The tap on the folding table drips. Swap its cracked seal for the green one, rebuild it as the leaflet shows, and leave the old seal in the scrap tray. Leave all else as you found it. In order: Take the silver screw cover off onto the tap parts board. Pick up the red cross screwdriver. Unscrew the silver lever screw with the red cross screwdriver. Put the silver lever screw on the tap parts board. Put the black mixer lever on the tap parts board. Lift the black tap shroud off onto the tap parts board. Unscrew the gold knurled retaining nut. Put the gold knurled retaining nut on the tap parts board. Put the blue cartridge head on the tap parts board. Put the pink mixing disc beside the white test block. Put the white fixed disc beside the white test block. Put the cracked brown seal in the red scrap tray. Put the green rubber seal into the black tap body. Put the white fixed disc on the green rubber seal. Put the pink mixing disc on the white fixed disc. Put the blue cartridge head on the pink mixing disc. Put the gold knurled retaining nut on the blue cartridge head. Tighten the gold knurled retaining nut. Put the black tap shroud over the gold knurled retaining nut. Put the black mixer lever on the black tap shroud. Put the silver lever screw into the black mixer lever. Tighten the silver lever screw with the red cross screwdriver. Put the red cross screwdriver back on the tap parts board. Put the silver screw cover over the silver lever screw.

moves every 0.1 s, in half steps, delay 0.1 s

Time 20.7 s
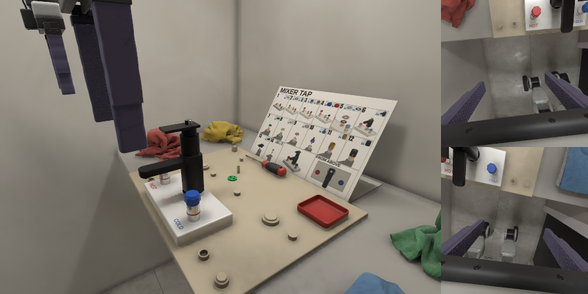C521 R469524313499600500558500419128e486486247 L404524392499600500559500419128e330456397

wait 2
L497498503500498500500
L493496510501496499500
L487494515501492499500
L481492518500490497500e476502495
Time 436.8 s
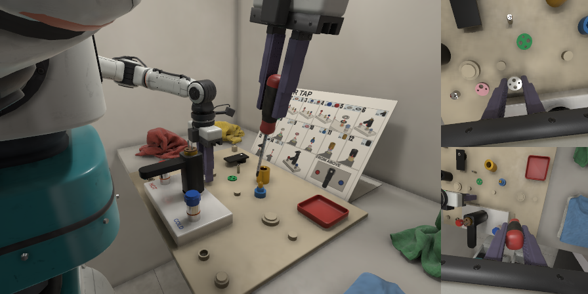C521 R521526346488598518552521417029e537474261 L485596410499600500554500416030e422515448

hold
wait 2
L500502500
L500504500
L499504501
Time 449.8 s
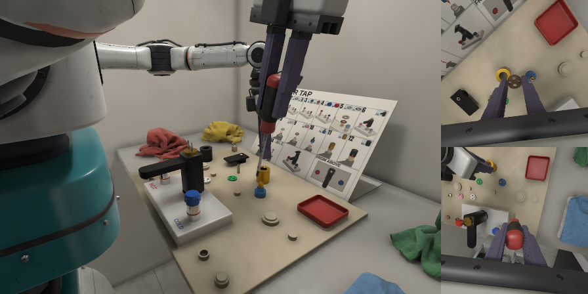C521 R521526346488598518552521417029e537475262 L531573401507600499499499400030e456506429

L555524456499518490500
L552522447500516489500e528508460
L548520440500516489500e526506458
L544518439497514489500e528510460
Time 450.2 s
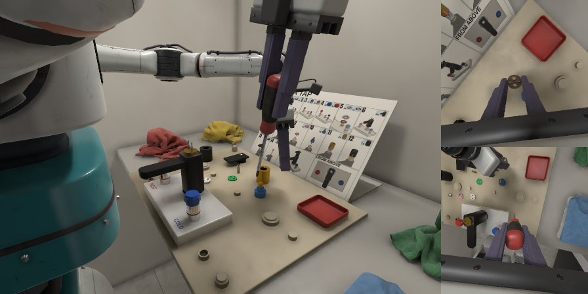C521 R521526346488598518552521417029e537474262 L543579393514599497484499401030e464509420

L544518436496512490500
L544516436497512491500
L540516440499512490500
L534520446499510490500
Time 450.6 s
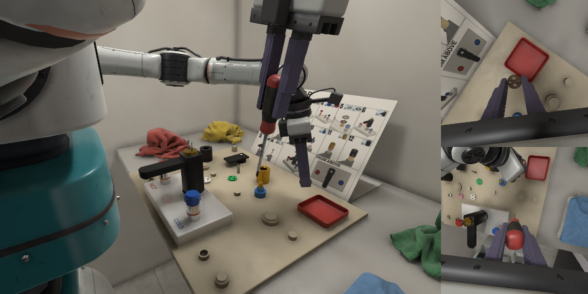C521 R521526346488598518552521417029e537475262 L553583379519598494473499404030e470511409

L523528461499508493500
L513534476
L507534487
L504528496
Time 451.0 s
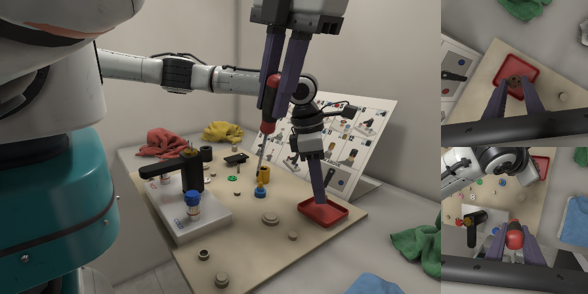C521 R521526346488598518552521417029e537475262 L559589370524597492468500405030e472515401

L500522497
L500516497
L501508499
hold
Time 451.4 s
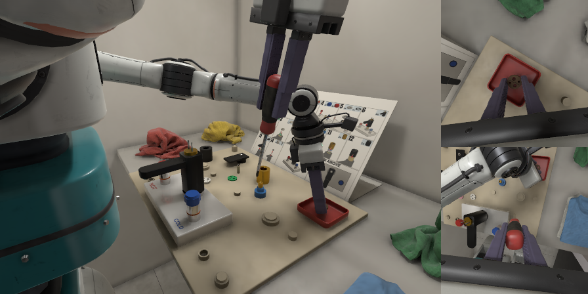C521 R521526346488598518552521417029e537475262 L559594369524597492468500405030e473518399

hold
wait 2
L499504501
L499506501
hold
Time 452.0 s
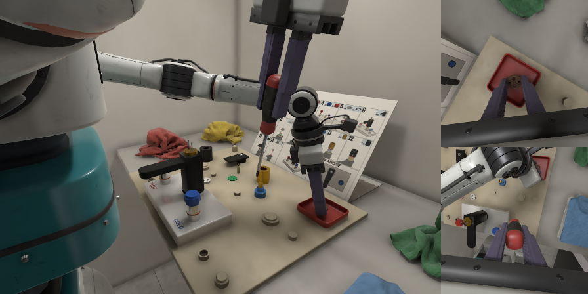C521 R521526346488598518552521417029e537475262 L559595369524597492468500405030e473518398

L500504500
L500506500
L499506501
hold
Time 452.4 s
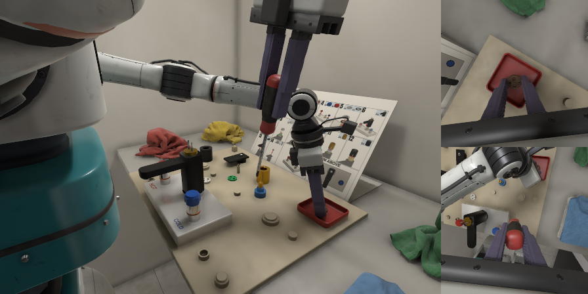C521 R521526346488598518552521417029e537475262 L559596369524597492468500405030e473519398

L499504501
L499506501
L500500500
hold
L500500500
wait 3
L499500501500500500515
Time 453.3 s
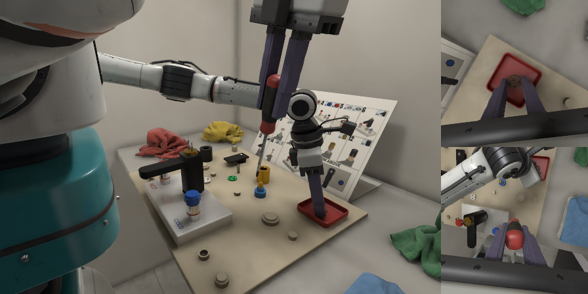C521 R521526346488598518552521417029e537475262 L559596369524597492468500405030e472519398

L499500501500500500509
hold
hold
hold
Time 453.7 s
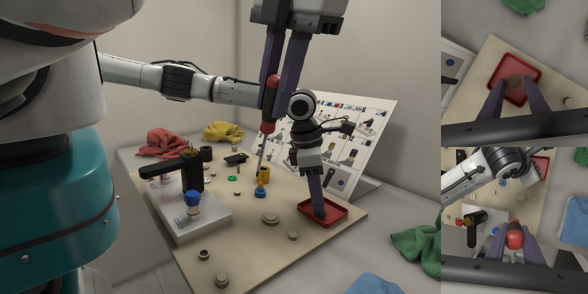C521 R521526346488598518552521417029e537475262 L559596369524597492468500405044e472519399

hold
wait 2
L501494501
L501486501
L500478503
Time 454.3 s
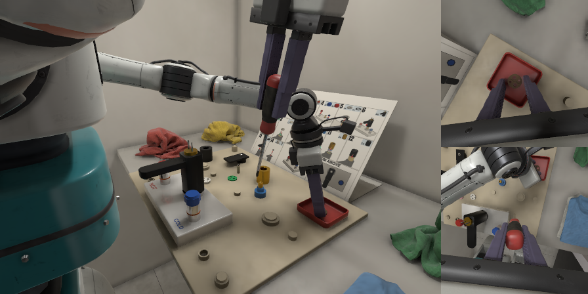C521 R521526346488598518552521417029e537475262 L559596370524597492468500405039e472519399

L497468503
L494456506500502500500
L491448511501504501500
L481456524503508506500
